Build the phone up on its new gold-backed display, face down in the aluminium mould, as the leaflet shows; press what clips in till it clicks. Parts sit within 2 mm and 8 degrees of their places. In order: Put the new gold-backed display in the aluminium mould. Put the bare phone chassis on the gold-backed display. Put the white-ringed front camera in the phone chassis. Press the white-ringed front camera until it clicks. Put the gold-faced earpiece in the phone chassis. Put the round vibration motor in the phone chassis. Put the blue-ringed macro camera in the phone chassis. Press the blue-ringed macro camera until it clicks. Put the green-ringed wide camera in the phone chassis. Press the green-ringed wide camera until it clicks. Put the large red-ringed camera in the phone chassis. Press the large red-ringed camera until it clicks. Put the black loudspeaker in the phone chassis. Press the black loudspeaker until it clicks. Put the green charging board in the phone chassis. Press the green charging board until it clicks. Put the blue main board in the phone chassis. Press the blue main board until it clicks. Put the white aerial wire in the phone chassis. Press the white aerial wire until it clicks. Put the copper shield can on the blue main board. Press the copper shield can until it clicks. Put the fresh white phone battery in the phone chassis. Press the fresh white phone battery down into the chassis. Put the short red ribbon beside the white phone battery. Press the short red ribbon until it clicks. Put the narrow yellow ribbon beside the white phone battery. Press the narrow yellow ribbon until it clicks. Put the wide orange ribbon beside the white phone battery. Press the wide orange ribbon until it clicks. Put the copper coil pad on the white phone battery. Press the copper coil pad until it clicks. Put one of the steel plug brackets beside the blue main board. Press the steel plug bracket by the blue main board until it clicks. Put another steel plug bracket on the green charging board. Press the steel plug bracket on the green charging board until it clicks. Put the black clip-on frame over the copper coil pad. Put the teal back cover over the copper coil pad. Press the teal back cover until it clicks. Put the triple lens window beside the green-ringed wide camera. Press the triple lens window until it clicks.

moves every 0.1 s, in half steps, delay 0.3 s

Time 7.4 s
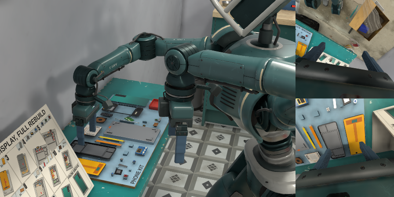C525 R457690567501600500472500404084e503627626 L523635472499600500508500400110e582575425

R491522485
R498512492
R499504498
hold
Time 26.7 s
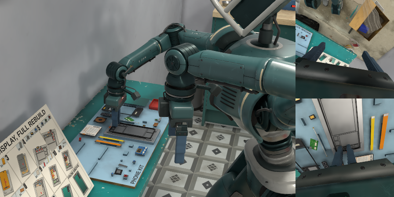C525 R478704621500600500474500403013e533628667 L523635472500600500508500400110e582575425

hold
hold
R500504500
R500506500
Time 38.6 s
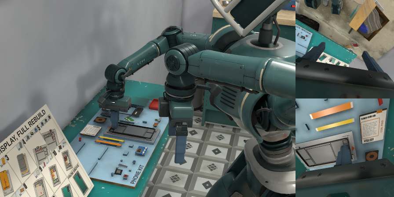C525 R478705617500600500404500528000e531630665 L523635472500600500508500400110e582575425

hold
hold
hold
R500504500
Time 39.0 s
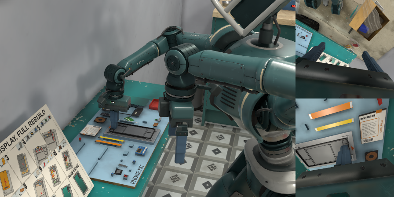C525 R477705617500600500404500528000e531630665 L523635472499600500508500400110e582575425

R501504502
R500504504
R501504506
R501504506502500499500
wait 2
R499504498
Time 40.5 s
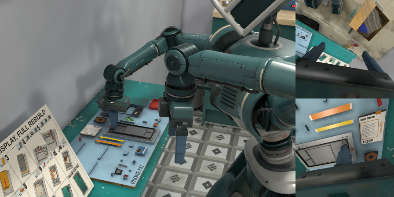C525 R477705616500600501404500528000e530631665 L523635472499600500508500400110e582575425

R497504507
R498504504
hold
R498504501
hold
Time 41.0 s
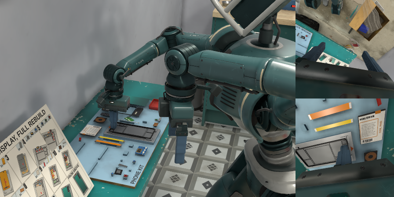C525 R477705617500600501404500528000e530631665 L523635472499600500508500400110e582575425

hold
R504504500
R508504498
R511504498
R508504498
hold
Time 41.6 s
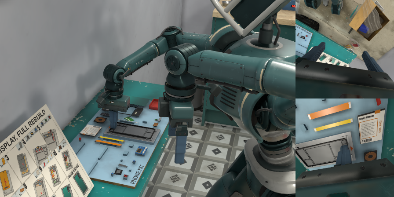C525 R477705617500600501404500528000e531631665 L523635472500600500508500400110e582575425

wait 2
R503502501
R500502500
R496502500
R494504501
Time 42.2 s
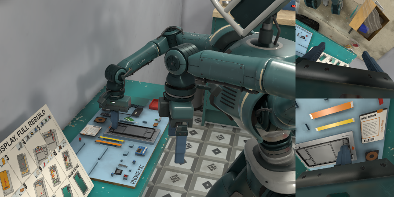C525 R478705617500600501404500528000e531631665 L523635472500600500508500400110e582575425

R497506502
hold
R500506500
hold
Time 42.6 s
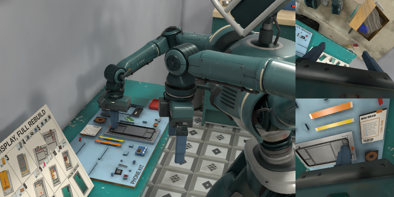C525 R477705617500600501404500527000e531631665 L523635472499600500508500400110e582575425

hold
R500500500
R498494501500500500520
R496490505
R495490508
R497494507
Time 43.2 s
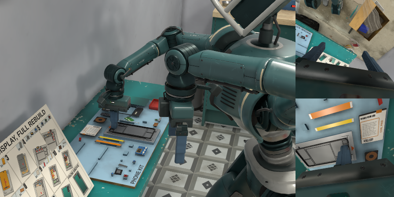C525 R477705617500600501404500527000e531631665 L523635472500600500508500400110e582575425

hold
hold
hold
hold
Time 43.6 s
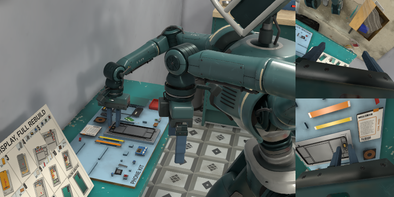C525 R477703618500600501404500528020e531630666 L523635472500600500508500400110e582575425

hold
R501504495
R503508489500500500480
R504506491
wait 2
R500502500
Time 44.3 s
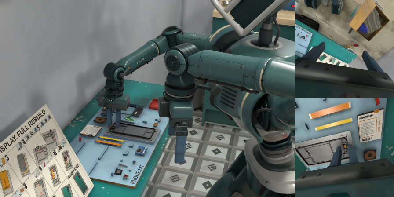C525 R477704617500600501404500528012e531630665 L523635472500600500508500400110e582575425

hold
R500504500
R500506500
hold
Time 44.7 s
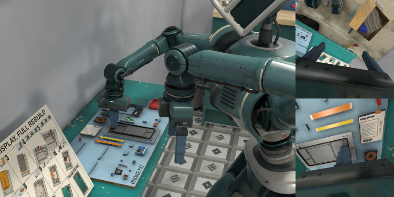C525 R477704617500600501404500528000e531630665 L523635472500600500508500400110e582575425

R499502503
R500502504
R500504504
R500504504
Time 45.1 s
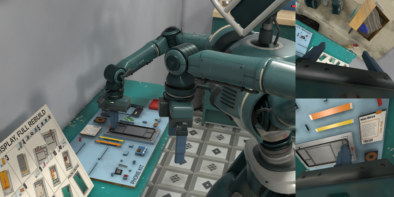C525 R477705617500600501404500528000e531631665 L523635472500600500508500400110e582575425

R500504504
R500506504
hold
hold
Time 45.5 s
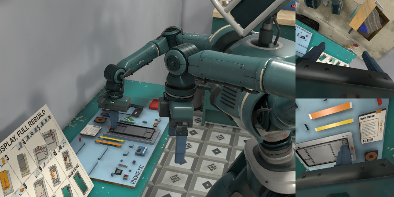C525 R477705617500600500404500527000e531631665 L523635472499600500508500400110e582575425

R500504504
R500502504
hold
hold
R502502503
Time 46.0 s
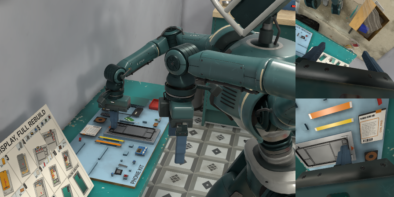C525 R477705617500600500404500527000e531631665 L523635472499600500508500400110e582575425

hold
hold
hold
R500492500
R498486501500494500518
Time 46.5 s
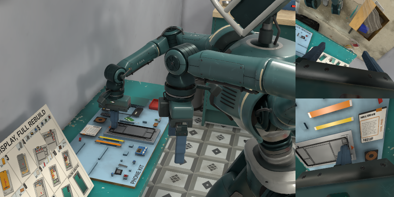C525 R477705618500600501404500528000e531631666 L523635472500600500508500400110e582575425

R498490501500468500500
R500498500500440500500
R502500499500426500500e497492499
R501498497500426500500
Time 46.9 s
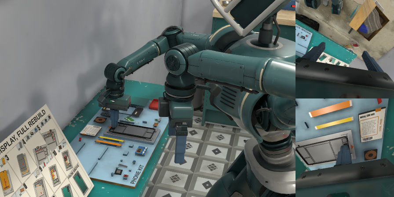C525 R477704618500600501403500526000e531630666 L523635472500600500508500400110e582575425

R500490484500442500500
R501484464500458500500
R504484434500466500500
R504490411500468500500
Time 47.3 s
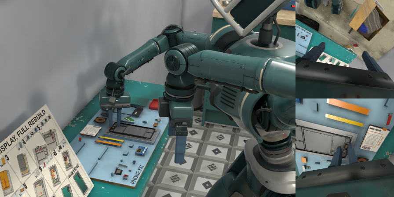C525 R477703618500600501403500475018e531629666 L523635472500600500508500400110e582575425

R504496399500466500500
R505498396500466500500
R508500397500468500500e446502434
R507500395500468500500
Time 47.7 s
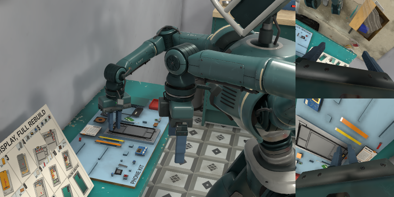C525 R478700604500600501415500448018e525629660 L523635472500600500508500400110e582575425

R505500396500466500500
R506500398499466498500
R506502398499466498500
R505504401498468501500
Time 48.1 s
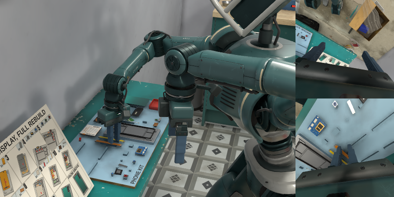C525 R479700581500600501431500428018e513631646 L523635472500600500508500400110e582575426

R504508411498468501500
R504512425500468500500
R504518449500472500500
R501520471498480501500
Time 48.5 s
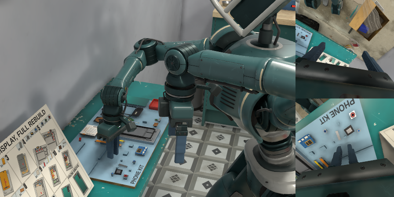C525 R480701558500600501452501412018e505633627 L523635472500600500508500400110e582575426

R500514488498490501500
hold
hold
hold
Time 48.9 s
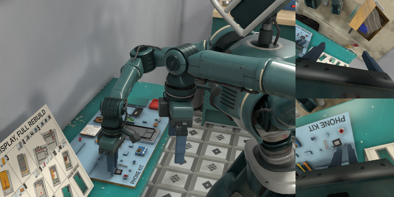C525 R481704546500600500471501404018e502635616 L523635472500600500508500400110e582575426

R500508500
R500514500
R500512500
R500508500
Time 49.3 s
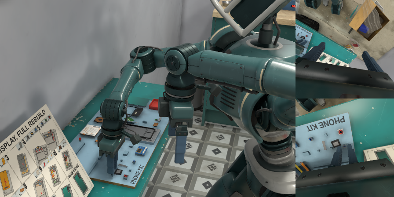C525 R481705546500600500472500404018e502635616 L523635472500600500508500400110e582575425

R500506500
hold
hold
R500500500500500500490
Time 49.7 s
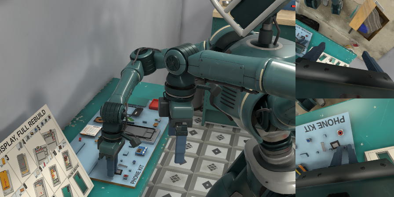C525 R481708546500600500472500404018e503637615 L523635472500600500508500400110e582575425

hold
hold
hold
hold
R500500500500500500497
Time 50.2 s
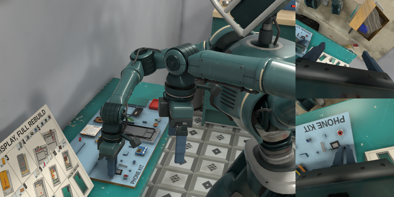C525 R481708546500600500472500404009e503637615 L523635472500600500508500400110e582576425

R500500500500500500506
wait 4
R500482504
R499464514
R496462547
R492472580
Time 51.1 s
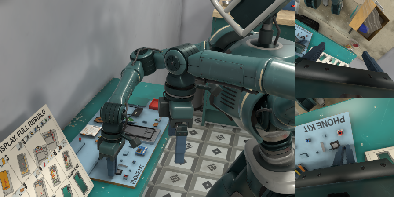C525 R481708546500600500472500404009e503637615 L523635472500600500508500400110e582575425

R491484597
R491494601
R491500601
R490500600
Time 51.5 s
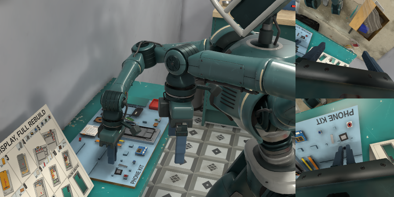C525 R480701556500600500472500404009e504632625 L523635472500600500508500400110e582576425

R490500600
R490500602
R491502601
R492502598
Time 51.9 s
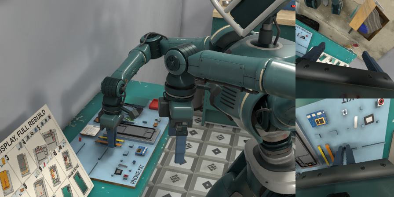C525 R478700578500600500472500404009e511630644 L523635472500600500508500400110e582576425

R492506587
R493510572e531488532
R493514551e522494521
R496516533e514502512
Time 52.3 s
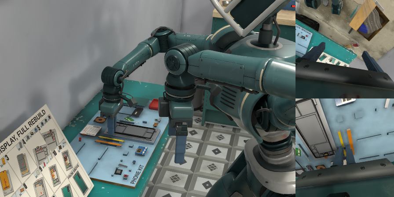C525 R476700601500600500472500404009e522629658 L523635472500600500508500400110e582576425

R499512514
hold
hold
hold
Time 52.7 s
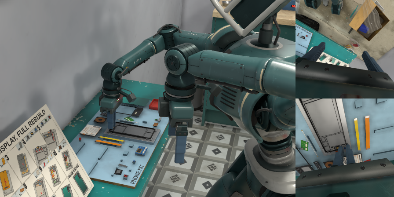C525 R475703613500600500472500404009e527628663 L523635472499600500508500400110e582575425

R499502498
R497506499
R498508501
R500508500
hold
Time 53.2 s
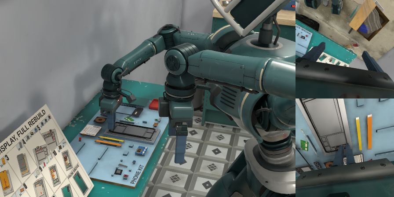C525 R475704613500600500472500404009e527628663 L523635472500600500508500400110e582575425

R500502500500500500515
R500502500500500500505
hold
hold
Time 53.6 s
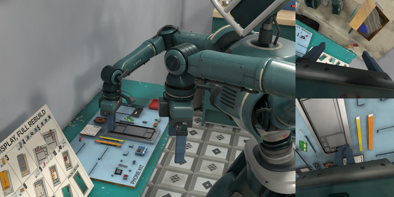C525 R475705613500600500472500404009e527629662 L523635472500600500508500400110e582575425

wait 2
R500496500
R501494502
R505496504
R510500505
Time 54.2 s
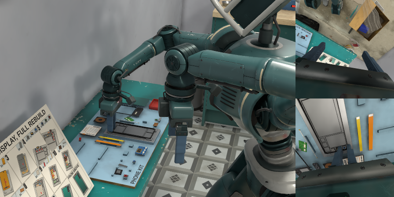C525 R475705613500600500472500404014e527629662 L523635472500600500508500400110e582575425

R508500505
hold
hold
R500500500500500500486
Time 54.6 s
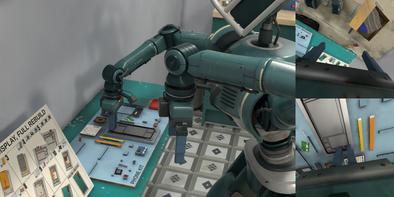C525 R476705614500600500472500404014e528628663 L523635472500600500508500400110e582575425

hold
hold
hold
hold
R500502500
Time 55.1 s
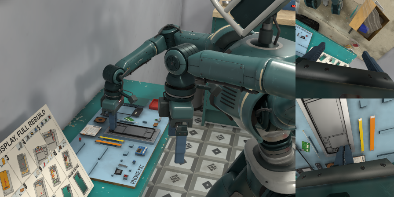C525 R476704614500600500472500404000e528628664 L523635472500600500508500400110e582575425

R500506500
R500506500
R500506500
hold
hold
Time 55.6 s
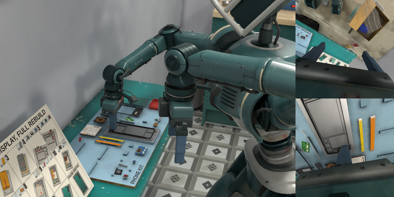C525 R476705614500600500472500404000e528628663 L523635472500600500508500400110e582575425

hold
R505488492
R509474480500500500518
R519472454
R531482427
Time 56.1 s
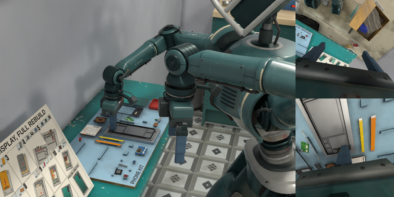C525 R476706614500600500472500404000e528629663 L523635472499600500508500400110e582575425

R537492414
R540496412
R540498412
R539500411e458506451
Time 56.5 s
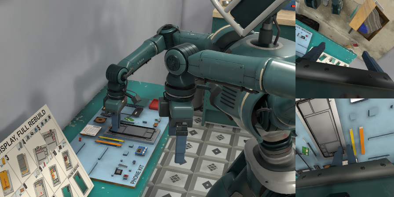C525 R480701604500600500472500404018e526628661 L523635472500600500508500400110e582575425

R538502412
R537504414
R534508425
R528512438
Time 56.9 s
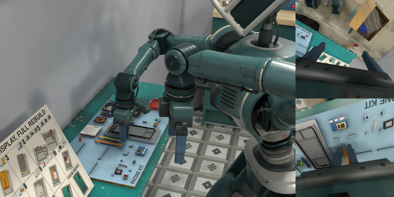C525 R489700584500600501472500404018e517630652 L523635472500600500508500400110e582575425

R519516458
R509520476
R504514491
hold
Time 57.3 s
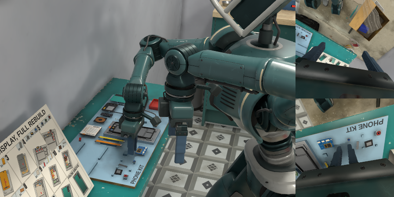C525 R496702568500600500472500404018e510633640 L523635472500600500508500400110e582576426

hold
hold
R499506498
R499514498
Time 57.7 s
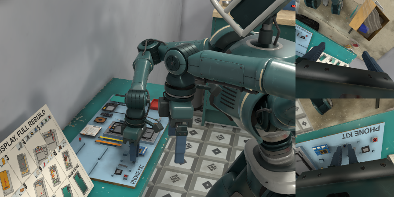C525 R498705564500600500472500404018e509635637 L523635472500600500508500400110e582576426

R500514500
R500510500
R500508500
hold
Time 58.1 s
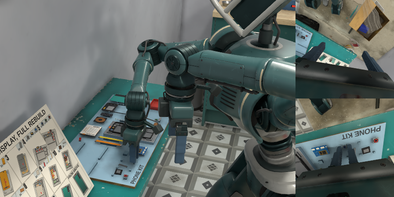C525 R498706564500600500472500404018e509636637 L523635472500600500508500400110e582576425

hold
R500500500500500500490
hold
hold
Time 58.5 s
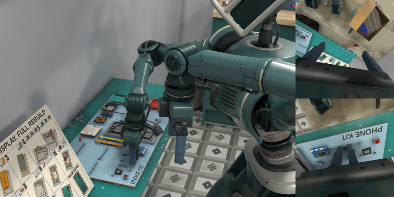C525 R498708564500600500472500404018e509637636 L523635472500600500508500400110e582576425

hold
hold
R500500500500500500497
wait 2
R500480507
R496462521
R489464551
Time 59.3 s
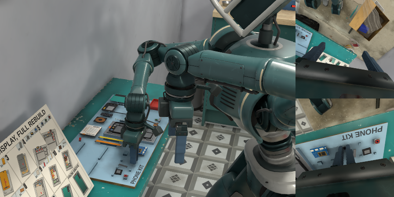C525 R498708564500600500472500404009e509637636 L523635472500600500508500400110e582576425

R484474582
R481484600
R481494603
R481500603
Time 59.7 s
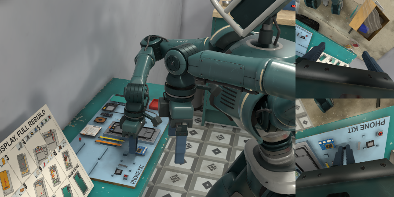C525 R496701572500600500472500404009e511633642 L523635472500600500508500400110e582576425

R479500604
R482500605e557478552
R482502602
R482506593
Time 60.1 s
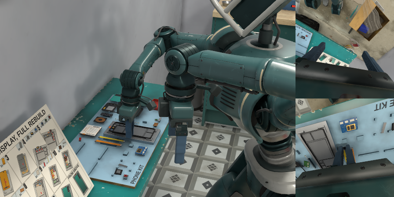C525 R492700596500600500472500404009e523629659 L523635472500600500508500400110e582576425

R484510578
R489514556
R495516534
R497512514
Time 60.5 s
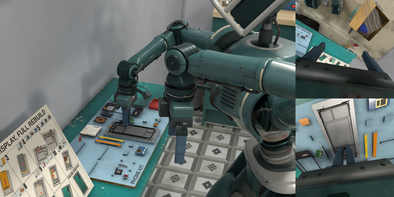C525 R488701617500600500472500404009e536626670 L523635472500600500508500400110e582575425

hold
R500500500
hold
R500500500500498500500
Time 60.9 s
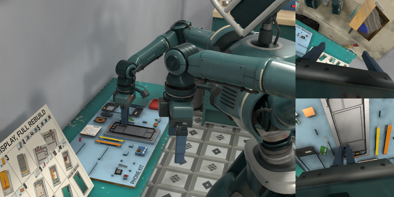C525 R487703624500600500472500404009e540626672 L523635472500600500508500400110e582575425

R500504500
R500506500500496500500
R502508499
R502508499
hold
